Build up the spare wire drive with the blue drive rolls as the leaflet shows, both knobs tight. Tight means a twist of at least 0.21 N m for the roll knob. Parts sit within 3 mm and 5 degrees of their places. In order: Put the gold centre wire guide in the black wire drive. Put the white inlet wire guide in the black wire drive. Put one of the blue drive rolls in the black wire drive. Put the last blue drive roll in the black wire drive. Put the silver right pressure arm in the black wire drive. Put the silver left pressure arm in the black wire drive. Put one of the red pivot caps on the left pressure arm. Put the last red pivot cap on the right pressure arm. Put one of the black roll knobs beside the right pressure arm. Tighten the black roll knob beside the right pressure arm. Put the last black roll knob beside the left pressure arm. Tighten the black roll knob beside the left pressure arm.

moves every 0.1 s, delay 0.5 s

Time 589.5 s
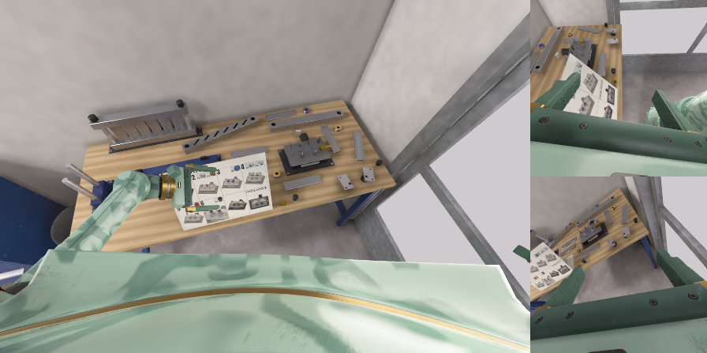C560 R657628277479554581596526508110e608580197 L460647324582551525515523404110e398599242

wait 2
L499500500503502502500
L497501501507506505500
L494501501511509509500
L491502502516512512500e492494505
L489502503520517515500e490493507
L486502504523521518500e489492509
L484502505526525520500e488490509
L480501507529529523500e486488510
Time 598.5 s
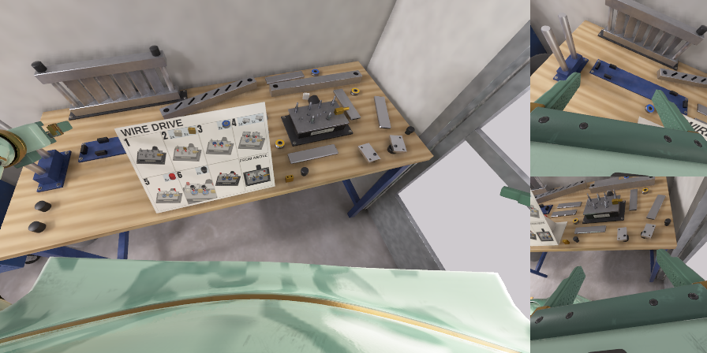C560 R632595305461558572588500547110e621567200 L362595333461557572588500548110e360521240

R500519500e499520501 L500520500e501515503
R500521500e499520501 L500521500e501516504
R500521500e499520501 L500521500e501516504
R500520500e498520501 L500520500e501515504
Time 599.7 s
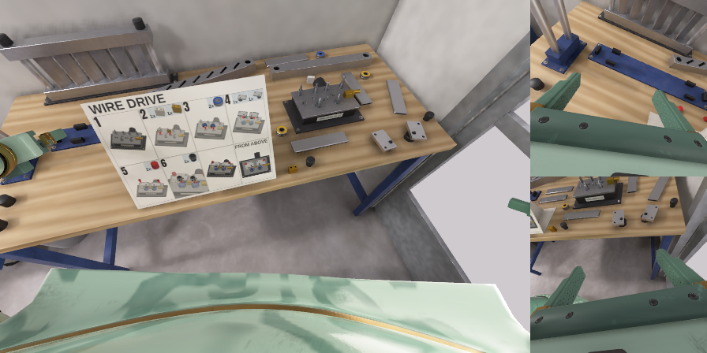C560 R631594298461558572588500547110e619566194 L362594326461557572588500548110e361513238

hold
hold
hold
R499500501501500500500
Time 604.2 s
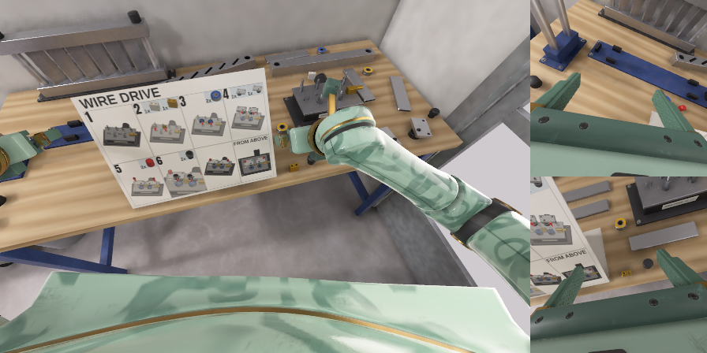C560 R519597335483574565597500524110e590585276 L362592325461557572588500548110e362511237

R501546500500500500460
R500542499500500500460
R500534499500500500460
R501520499500500500468
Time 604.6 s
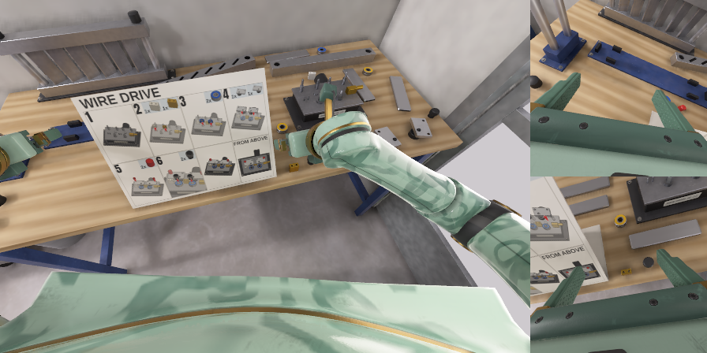C560 R519604335484575565597499524110e591587274 L362592325461557572588500548110e362511237

R501506499
R500501499
hold
hold
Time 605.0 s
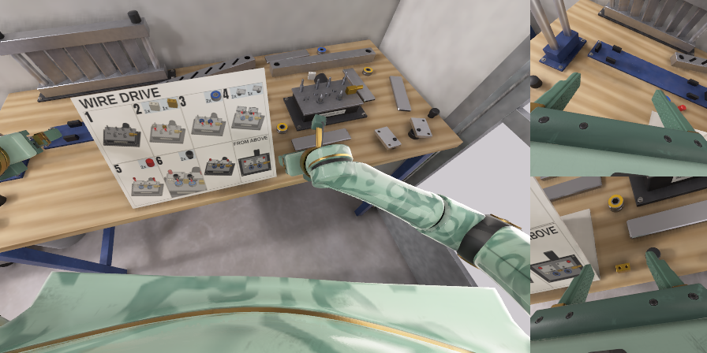C560 R519622335485575565597499524070e592590269 L362592325461557572588500548110e362511237

hold
R500511504
R499521508501500501500
R499522507 L500500500
R500517503
R500509501
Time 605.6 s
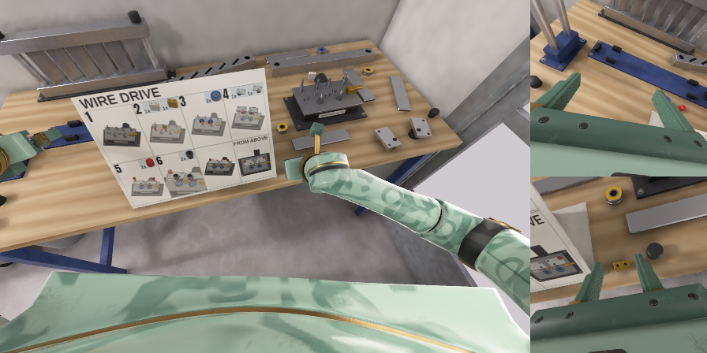C560 R519624335485575565597499524048e592590269 L362592325461557572588500548110e362511237

hold
hold
R500499500500500500460
R500500499500500500460
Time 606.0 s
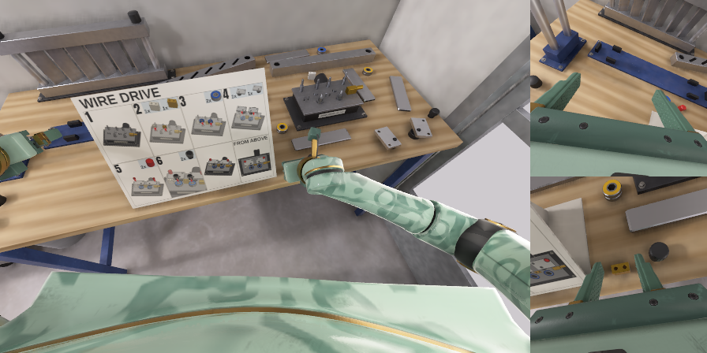C560 R518632338484574565597500524048e591591268 L362592325461557572588500548110e362511237

R500500499500500500470
hold
hold
hold
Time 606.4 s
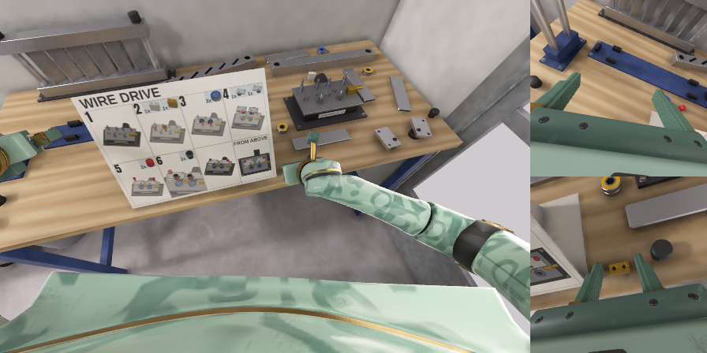C560 R518634338484574565597500524045e591591268 L362592325461557572588500548110e362511237

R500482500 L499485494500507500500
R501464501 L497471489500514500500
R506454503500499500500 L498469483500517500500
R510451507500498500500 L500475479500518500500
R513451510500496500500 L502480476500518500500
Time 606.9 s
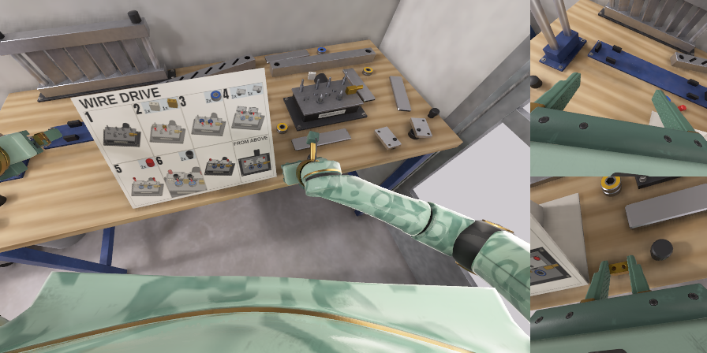C560 R518634338484574565597500524027e591591268 L362592325461557572588500548110e362511237

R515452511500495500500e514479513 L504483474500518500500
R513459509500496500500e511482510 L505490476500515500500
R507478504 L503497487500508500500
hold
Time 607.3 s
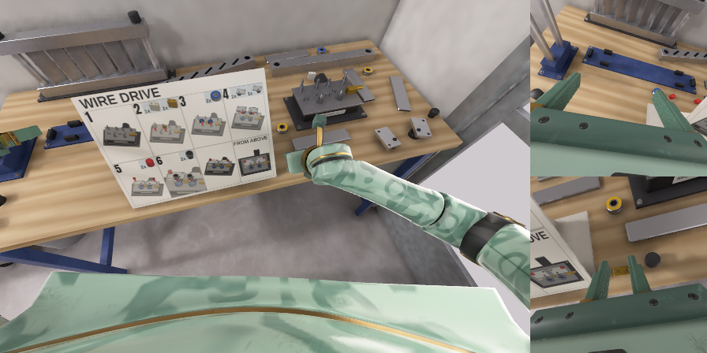C560 R521616340483574565597500526020e594586272 L362581318479557579597500526110e368496226

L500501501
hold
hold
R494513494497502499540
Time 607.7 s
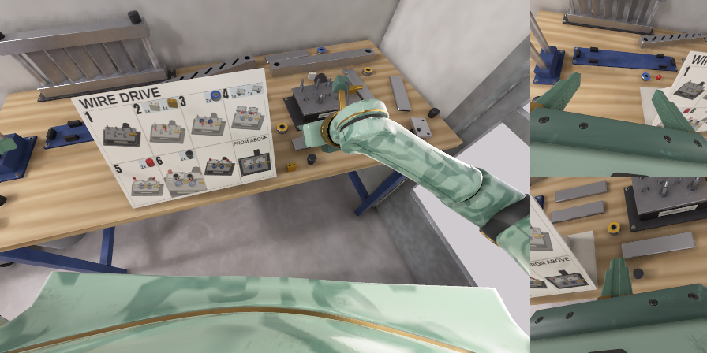C560 R525600343479574564595500531000e599579277 L363576310495557582600500506110e370499208

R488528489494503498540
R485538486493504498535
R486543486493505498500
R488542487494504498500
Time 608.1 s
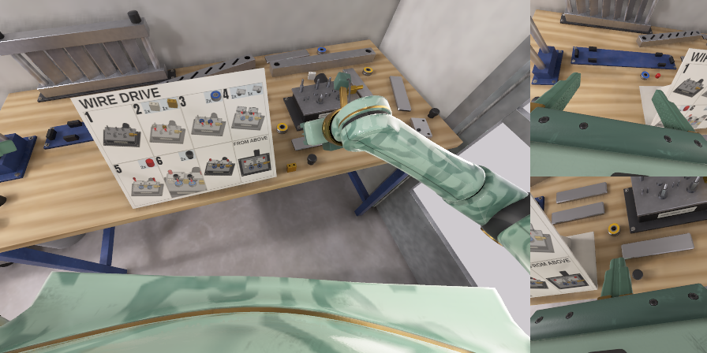C560 R526600343479574564595500531000e599579276 L363576310495557582600500506110e370499208

R491535490496502499500
R495520495498501500500
hold
R500500499
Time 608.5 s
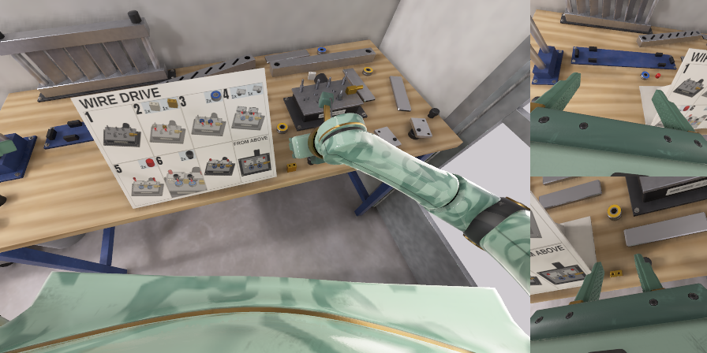C560 R520616338485581557597500525047e592585275 L363576310495557582600500506110e370499208

hold
R500501500
R499510503
R498519506500499500500
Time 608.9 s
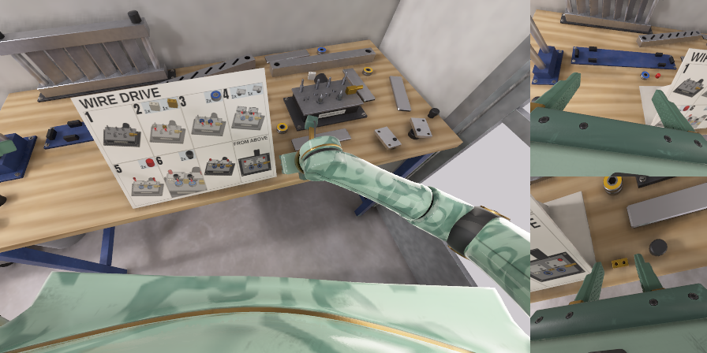C560 R517625336487583555597500523047e588588274 L363576310495557582600500506110e370499208

R499521505
R500517502
R500510500
hold
hold
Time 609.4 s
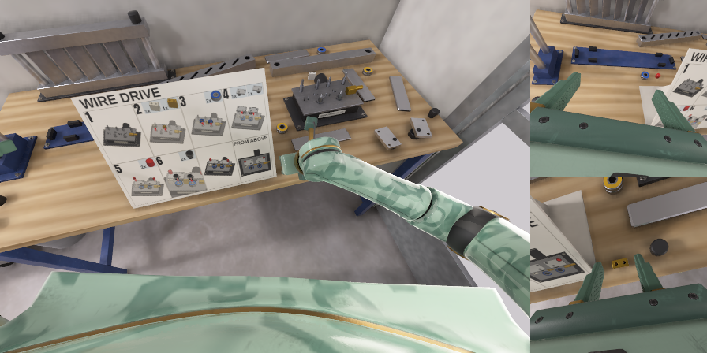C560 R517629337487583554597500523047e588589273 L363576310495557582600500506110e370499208

R500499500500500500460
R500499500500500500460
R500499500500500500460
R500499500500500499490
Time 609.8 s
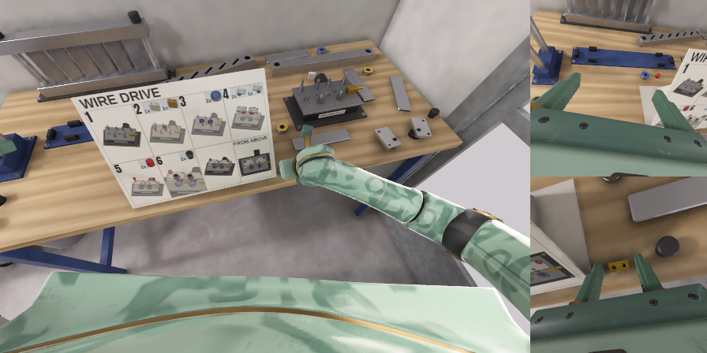C560 R517635338487583554597500523047e587590273 L363576310495557582600500506110e370499208

R501499500500500500490
R500500499500500500490
R500500499
hold
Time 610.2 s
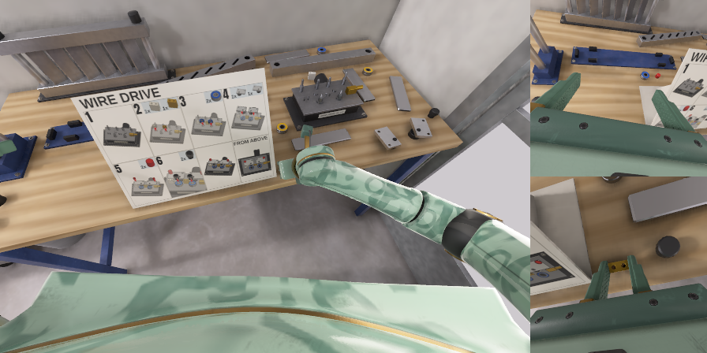C560 R517635338487583554597500523027e587590273 L363576310495557582600500506110e370499208

hold
hold
hold
R500482500
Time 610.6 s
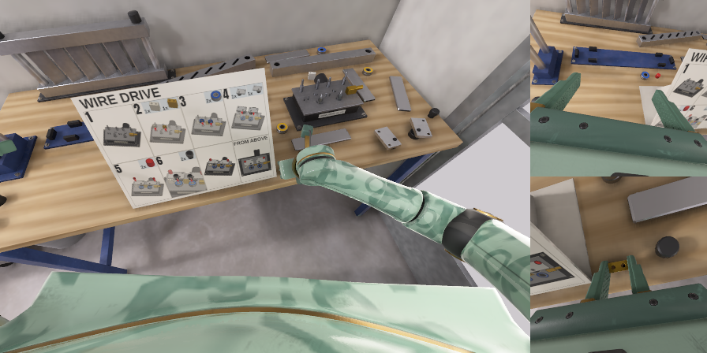C560 R517635338487583554597500523027e587590273 L363576310495557582600500506110e370499208

R503465500e504495505
R515460500500498500500e516489503
R529462500500496500500e530482499
R539465500500495500500
R544469499500495500500
R545472499500494500500
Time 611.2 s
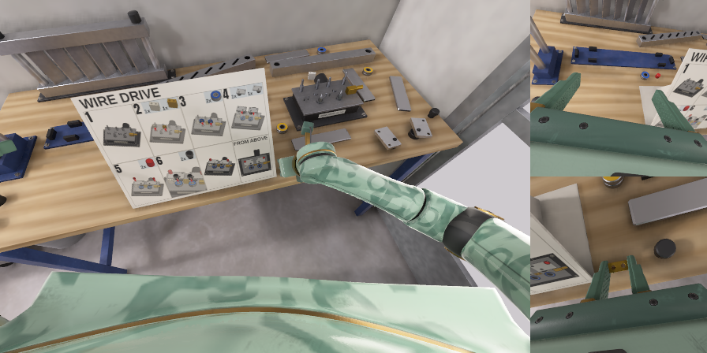C560 R517627337487583554597500524027e588588274 L363576309495557582600500506110e370499208

R546474499499494500500
R547475499499494500500
R548476499500494500500
R549479499500494500500
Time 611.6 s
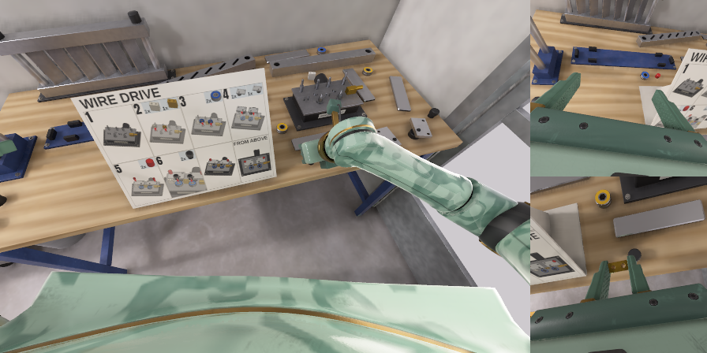C560 R532613337483583554595500530027e603579272 L363576310495557582600500506110e370500208

R548482499500494500500
R545491499500494500500
R538500499500495500500
R523501500
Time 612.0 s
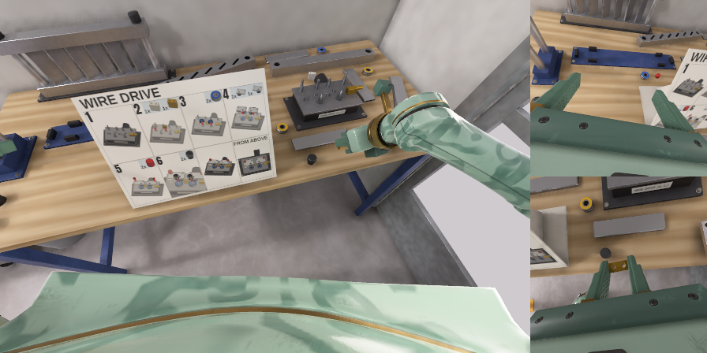C560 R553602337479583551592500539027e620565263 L363576310496557582600500506110e370500208

R507500499
hold
hold
hold
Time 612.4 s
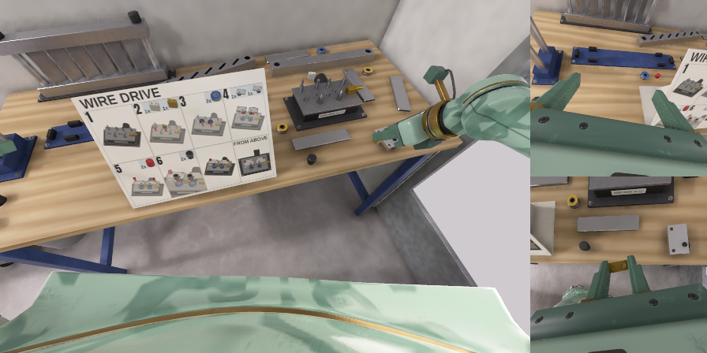C560 R572598337474583549588500547027e630553252 L363576310495557582600500506110e370500208

B502501501
B506502504
R500500501 B510504507
B514506510
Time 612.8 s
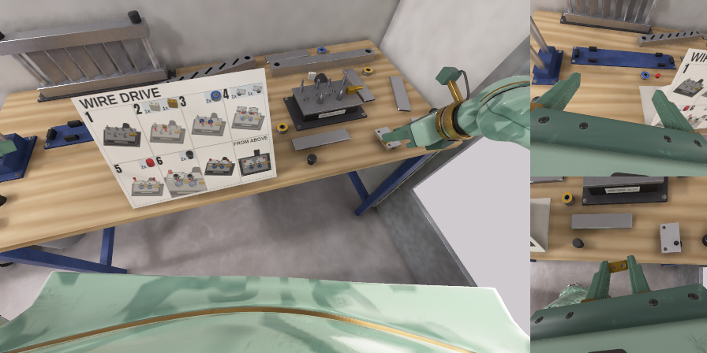C560 R574598336474583549588500547027e630553251 L363576310495557582600500506110e370499208

B518507513
B522509515
B525510517
B527511519
